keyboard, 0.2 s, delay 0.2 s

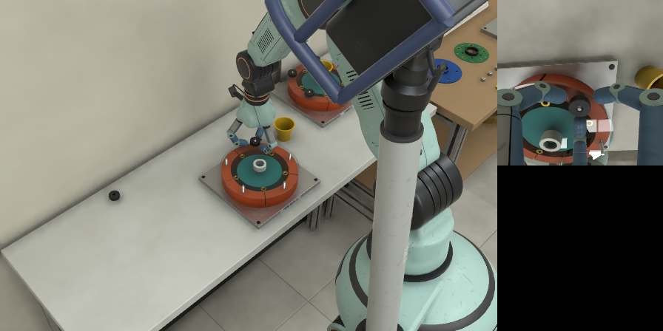R 24 1041 1079, 0 100 0, 99 1 17, 38, tips 0 -27 132, 23 13 132, -24 13 132. Base. Camera 1932, 0 72 69, 100 -1 0

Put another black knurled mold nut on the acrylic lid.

> a1 r10
